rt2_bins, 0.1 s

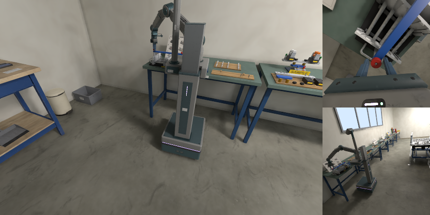R 408 513 162, 0 0 -100, -82 -58 0, 43. Base. Camera -1295 -134 569, 78 26 -57, 31 -95 0

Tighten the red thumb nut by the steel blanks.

0 128 129 128 130 129 172 156 128 128 128
